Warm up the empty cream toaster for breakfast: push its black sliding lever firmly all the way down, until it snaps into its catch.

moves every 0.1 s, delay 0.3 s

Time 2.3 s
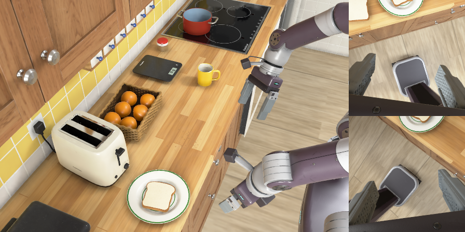C545 R559698457468589468458517589094e620606438 L540696376480591536577492563094e606606336

hold
R494501499501499500500
R484503499504498501500
R473505499507497502500 L500499499
R463507498508495503500 L500499499
R455509498510494504500
R450511497511494504460
R448511496512494505460
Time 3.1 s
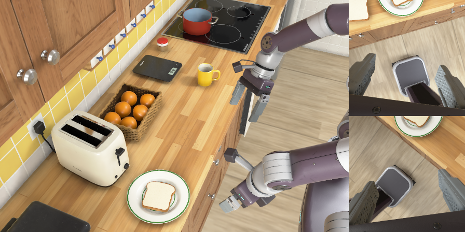C545 R548700456467591474453508588094e613608440 L540696376480591536577492563094e606606336

R448511496512493505460
R449511496512493505460
R449512496512494505460
R449512496512494505484
R449512496512493505500
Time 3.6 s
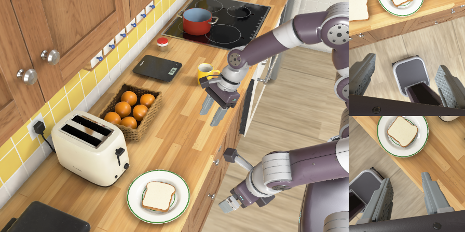C545 R523706454464593488443489582031e599613441 L539696376480591536577492563094e606606336

R449512496512493505500
R449512496512493506500
R449513497512493506500
R449514498512493505500
R449514500512494505500
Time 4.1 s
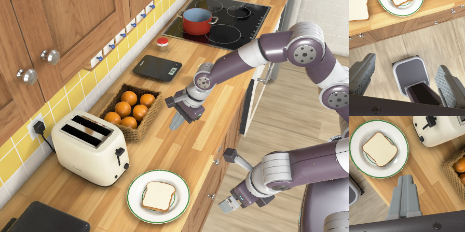C545 R492714452457590505435465567000e576628438 L539696376480591536577492563094e606606336

R450515501512494505500
R454514503511494505500
R459513505510494505500
R468511506509495505500
R477508505507497504500
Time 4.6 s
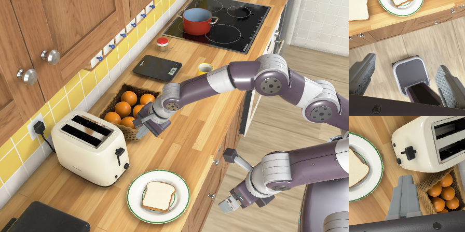C545 R465722452450585518430449550000e559651435 L539696376480591536577492563094e606606336

R487504503504498502500
R496501502
hold
hold
hold
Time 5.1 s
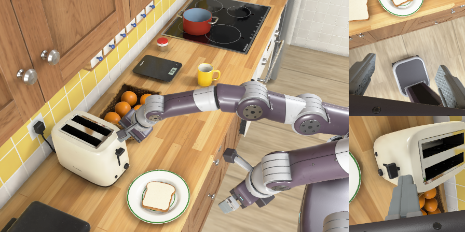C545 R454726453446581523430441541000e553667434 L539696376480591536577492563094e606606336

R501499500
R500501500500500501500
R498508501
R496518501501500502500
R494527502501500503500
R494532502501499503500
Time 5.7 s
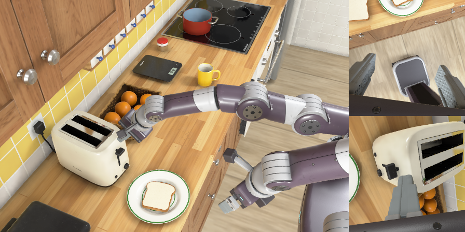C545 R453727454445580523431441540000e553669434 L539696376480591536577492563094e606606336

R496531501502499503500
R499528500502500504500
R501526499
R503525499501500502500
R502524500501500503500
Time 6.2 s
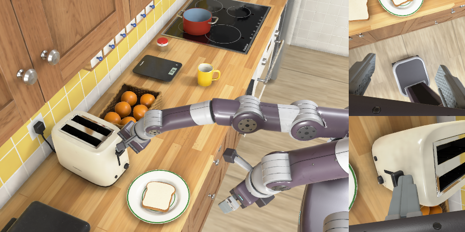C545 R450741455442578524432437539000e551681434 L539696376480591536577492563094e606606336

R502523500
R502521500501499502500
R502519500
R503516500500500501500
R502511500
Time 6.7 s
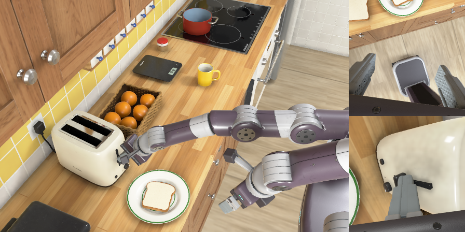C545 R450755454438574526436433538000e551690434 L539696376480591536577492563094e606606336

R502507500500500501500
R502506500
hold
R502505500500500499500
hold
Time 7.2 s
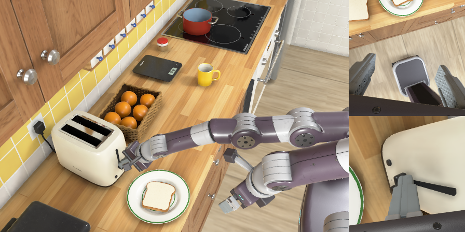C545 R450761454435572526438431536000e552698434 L540696376480591536577492563094e606606336

hold
R504496499498500497500
R507486497497500495500
R512475494496501493500
R518465491496501492500
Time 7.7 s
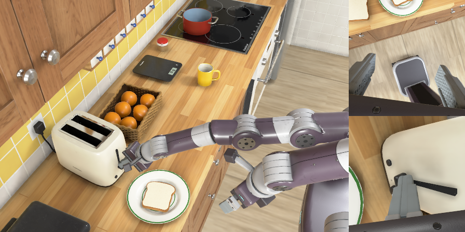C545 R450761454436572527438431536000e552696434 L540696376480591536577492563094e606606336

R524462488496500491500
R528463485495501490540
R530465484495501489540
R530468483495501488540
R529471483495500489540
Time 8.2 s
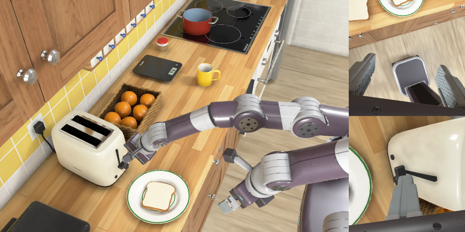C545 R458747450446581522429442541000e553669432 L539696376480591536577492563094e606606336

R527475485495500491539
R522480488497501493500
R517486492498501494500
R510492496
hold
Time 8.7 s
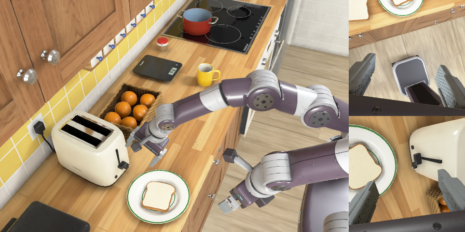C545 R471733442460590516422458545094e558653430 L539696376480591536577492563094e606606336

hold
hold
hold
hold
R502498499
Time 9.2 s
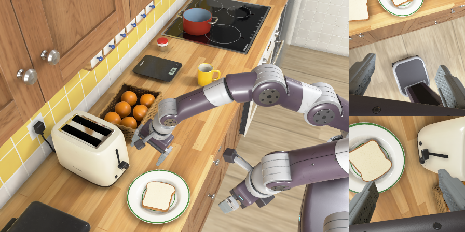C545 R476730440465593515420463547094e559649430 L539696376480591536577492563094e606606336

R502497500
R502498500
hold
R502499500
hold
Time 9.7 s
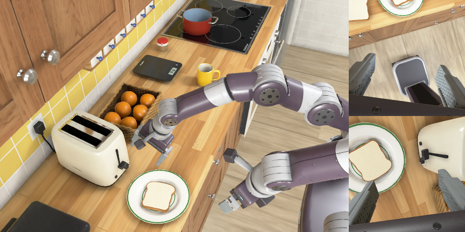C545 R476729440465593515420463547094e560649430 L539696376480591536577492563094e606606336

hold
hold
hold
hold
hold
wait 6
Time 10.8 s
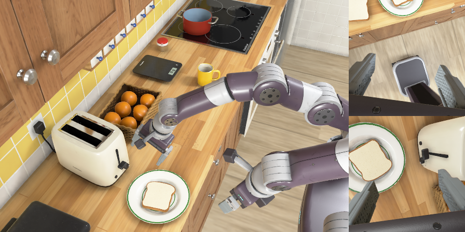C545 R476729440465593515420463547094e560649429 L539696376480591536577492563094e606606336

hold
hold
hold
hold
hold
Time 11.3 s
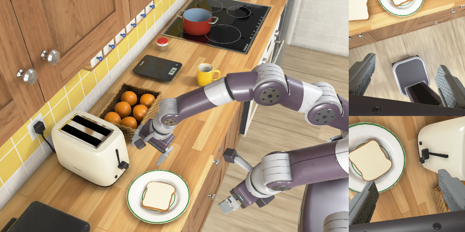C545 R476729440465593515420463547094e560649430 L539696376480591536577492563094e606606336

done
